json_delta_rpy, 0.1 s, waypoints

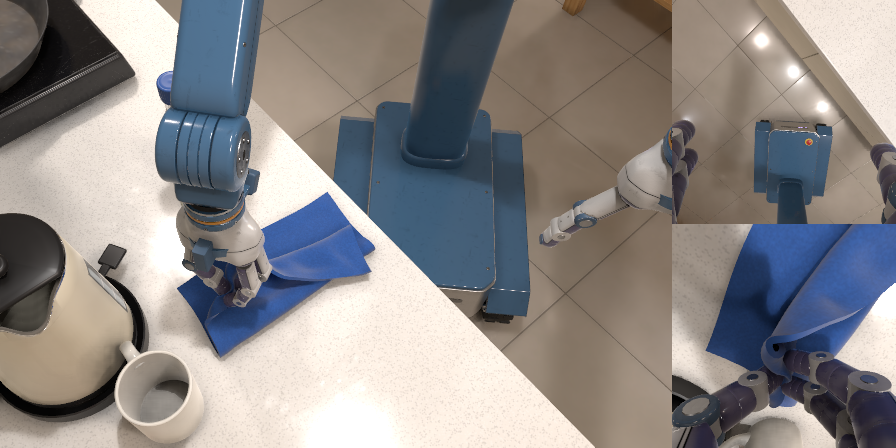R 655 -330 61, 12 -1 -99, 23 97 2, 0, tips 0 -8 145, 12 7 145, -12 5 147. L 619 87 188, 0 0 -100, 1 -100 0, 126, tips 0 75 145, 12 -74 147, -12 -74 147. Camera 967 -190 765, -50 -3 -86, -9 100 2

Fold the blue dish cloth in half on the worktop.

{"right": {"position": {"x": -1.3, "y": -5.0, "z": -9.1}, "rotation": {"roll": 0.2, "pitch": 0.1, "yaw": -0.2}, "thumb": {"thumb_x": 0.0, "thumb_y": 29.7, "thumb_z": -19.2}, "index": {"index_x": 0.0, "index_y": -20.2, "index_z": -10.4}, "middle": {"middle_x": 0.0, "middle_y": -26.6, "middle_z": -15.4}}, "left": {"position": {"x": 0.6, "y": -0.5, "z": -0.1}, "rotation": {"roll": 0.0, "pitch": -0.1, "yaw": -0.2}}}
